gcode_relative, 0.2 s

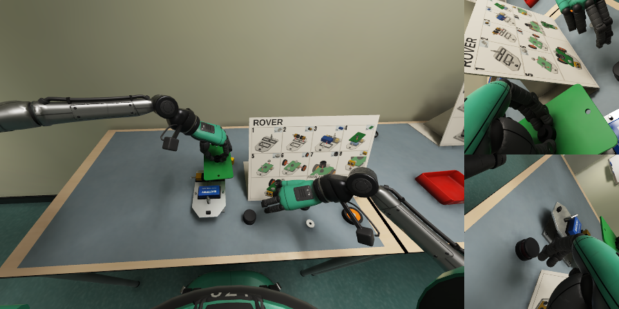R 320 -162 882, 27 6 -96, -6 100 5, 80, tips 15 -1 124, 24 94 125, 6 94 126, -10 40 66, -21 39 60. L 458 35 962, 7 -3 -100, -10 99 -3, 17, tips 15 -30 124, 24 -61 125, 6 -63 125, -10 -43 56, -22 -42 51. Base. Head -2 42. Camera 118 -2 1341, 68 -2 -73, -3 -100 0

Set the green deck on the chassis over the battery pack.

T2 G91 G1 X-8.2 Y-0.4 Z-2.6 A1.0 B2.2 C-2.8 S2.2
